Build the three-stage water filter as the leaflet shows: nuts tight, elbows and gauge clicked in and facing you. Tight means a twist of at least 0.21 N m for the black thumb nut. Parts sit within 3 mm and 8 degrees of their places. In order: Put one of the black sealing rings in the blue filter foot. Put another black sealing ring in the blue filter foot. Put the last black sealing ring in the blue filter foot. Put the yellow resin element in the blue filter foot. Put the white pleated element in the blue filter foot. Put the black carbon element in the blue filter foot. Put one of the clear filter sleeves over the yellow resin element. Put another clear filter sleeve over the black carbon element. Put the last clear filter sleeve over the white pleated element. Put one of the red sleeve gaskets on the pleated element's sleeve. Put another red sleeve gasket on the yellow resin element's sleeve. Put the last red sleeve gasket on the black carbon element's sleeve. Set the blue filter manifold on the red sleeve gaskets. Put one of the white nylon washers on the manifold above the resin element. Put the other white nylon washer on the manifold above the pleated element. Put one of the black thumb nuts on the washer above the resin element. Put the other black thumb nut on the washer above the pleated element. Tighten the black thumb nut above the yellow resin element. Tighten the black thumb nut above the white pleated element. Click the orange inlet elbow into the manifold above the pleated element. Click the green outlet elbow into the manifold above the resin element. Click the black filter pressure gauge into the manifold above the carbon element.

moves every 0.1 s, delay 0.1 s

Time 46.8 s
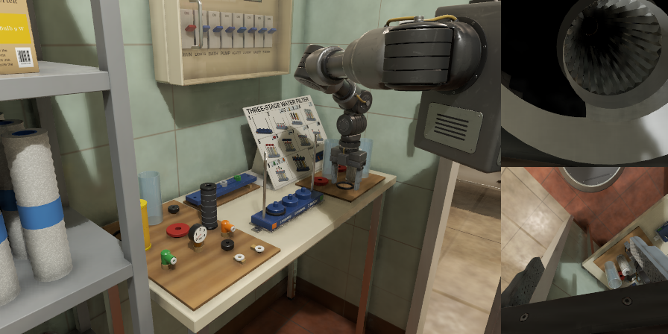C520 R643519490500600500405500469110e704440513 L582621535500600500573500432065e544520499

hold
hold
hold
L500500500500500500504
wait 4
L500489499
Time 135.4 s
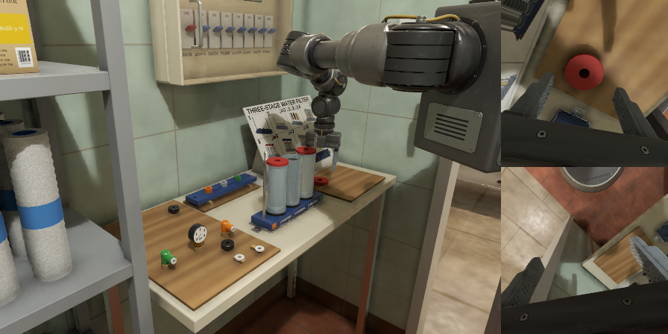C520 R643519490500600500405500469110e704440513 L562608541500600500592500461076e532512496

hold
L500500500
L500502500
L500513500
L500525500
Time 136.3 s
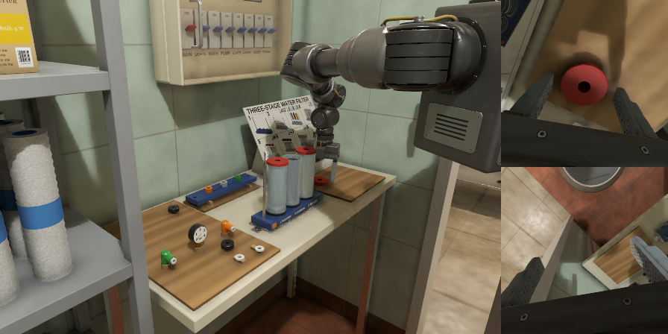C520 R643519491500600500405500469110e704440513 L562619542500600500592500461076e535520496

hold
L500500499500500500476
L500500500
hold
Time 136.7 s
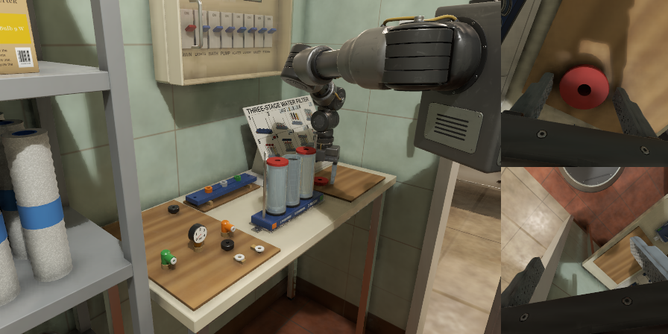C520 R643519490500600500405500469110e704440513 L562620542500600500592500461076e535520496

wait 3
L500500500500500500493
L500500500500500500504
hold
hold
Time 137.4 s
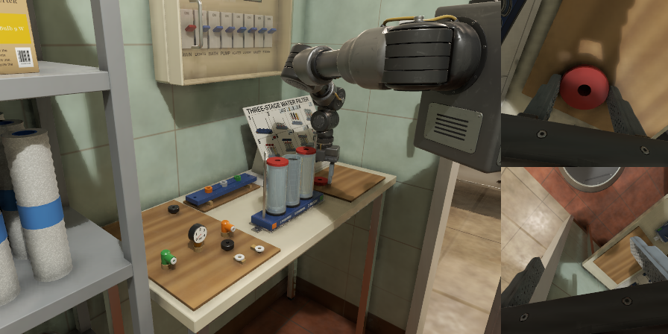C520 R643519490500600500405500469110e704440513 L562620542500600500592500461059e535520496

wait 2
L500488499
L498475498
L490461495
L482455489
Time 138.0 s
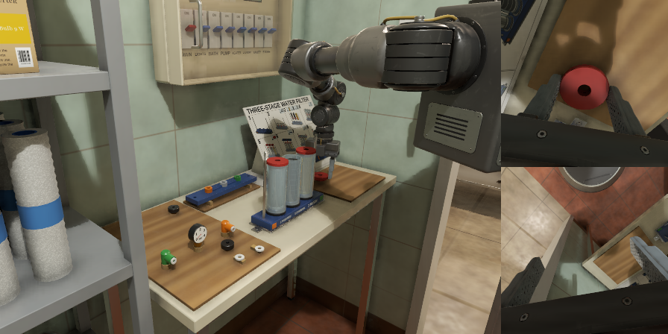C520 R644519491500600500405500469110e704440513 L560611541499600500592501460059e531514495

L474453485e467463484
L469454482e466463480
L466457480
L466457481
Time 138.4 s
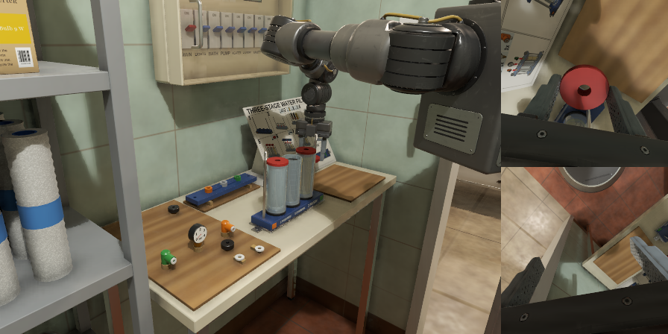C520 R643519490500600500405500469110e704440513 L549592534500600501592501461059e517499487

L465458479e473462473
L467459476e474462470
L470464467e471469465
L476472458
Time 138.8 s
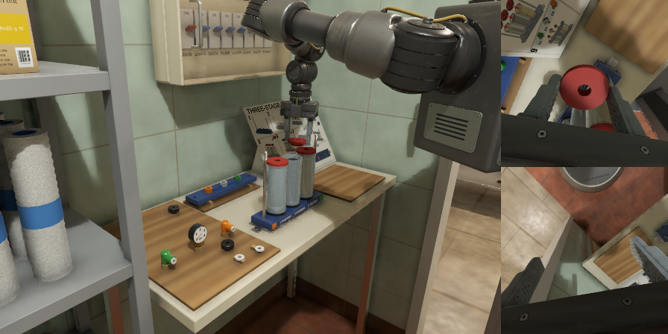C520 R644519491500600500405500469110e704441513 L535576524500600501592501461059e505486475

L483481450e471481460
L489490445e474482460
L495499443e476492463
L498506445e478500467
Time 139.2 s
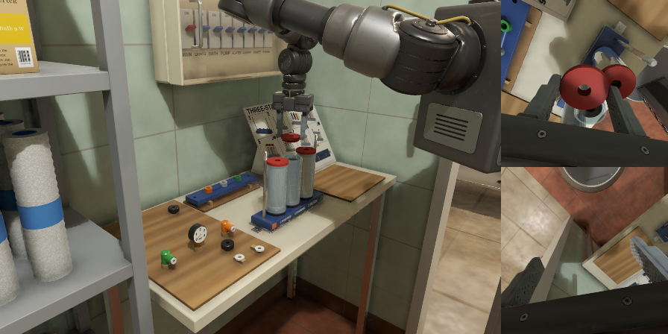C520 R643519490500600500405500469110e704440513 L530571503499600501592501461059e494480459

L500512459
L500515475
L500512489
hold
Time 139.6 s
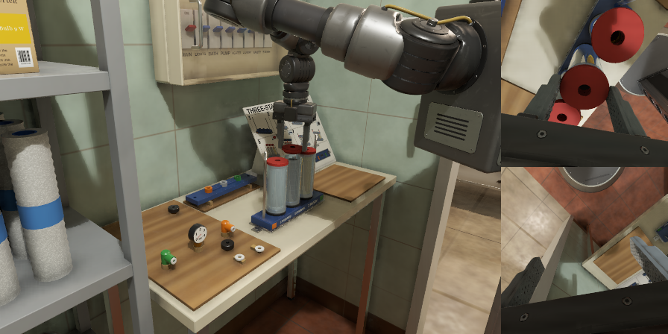C520 R643519490500600500405500469110e704440513 L529576491500600500592500461059e489483453

hold
hold
hold
L500502500
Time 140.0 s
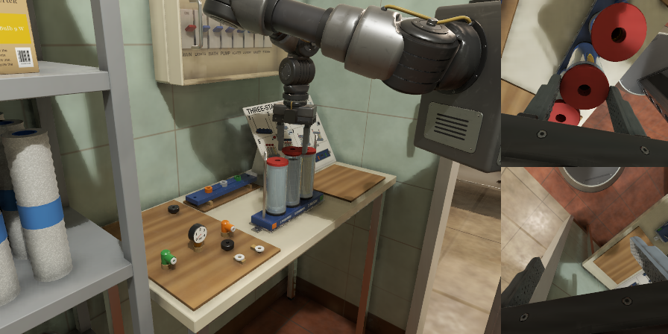C520 R643519490500600500405500469110e704440513 L530576491500600500592500461059e489483453

L501504500
L501506500
L500507500
L500507500
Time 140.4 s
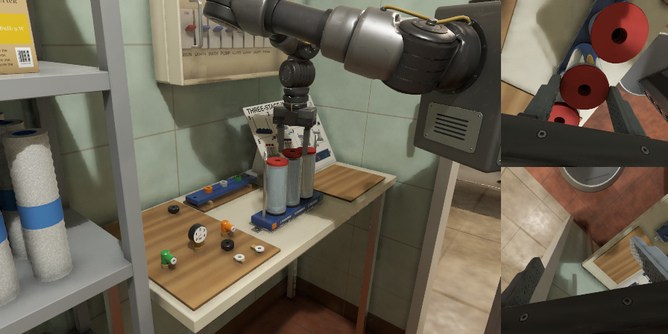C520 R643519490500600500405500469110e704440513 L530579491500600500592500461059e489484454

L500507500
hold
hold
hold
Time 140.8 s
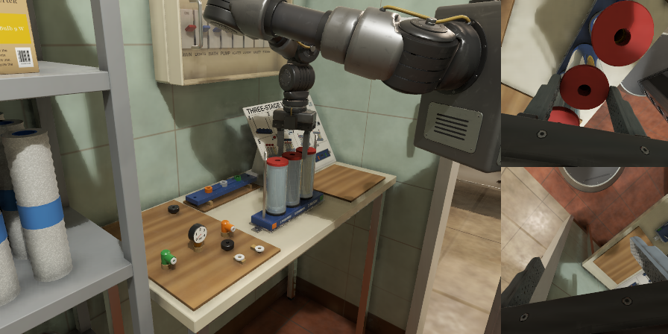C520 R643519490500600500405500469110e704440513 L530581491500600500592500461059e489485454

L500501500500500500514
L500501500500500500511
hold
hold
L500494500
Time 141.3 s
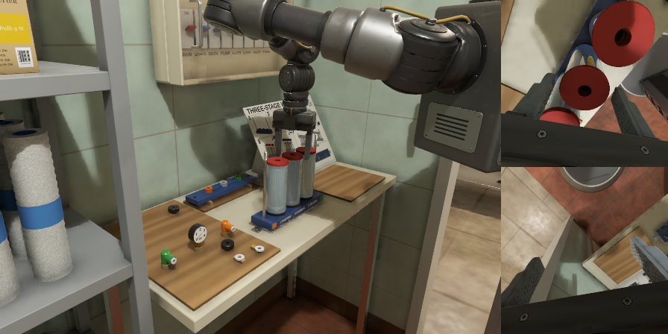C520 R643519490500600500405500469110e704440513 L530581491500600500592500461070e489486454

L500485501501500500500
L496480510503501499500
L490482523505503498500
L483488536507505497500
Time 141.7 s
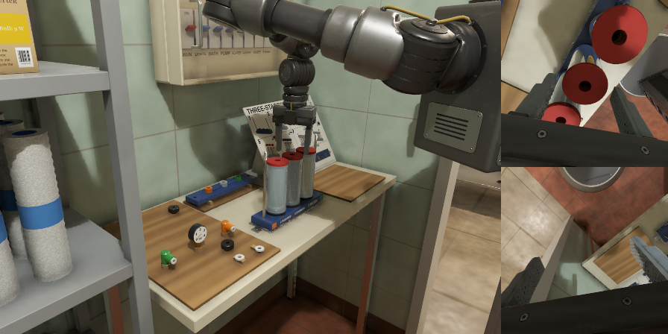C520 R644519490500600500405500469110e704440513 L529575494500600503592501460070e488483452

L476495544509505496500e496504494
L469506541510505495508e492511490
L465518529510505495500
L463528512510506495500
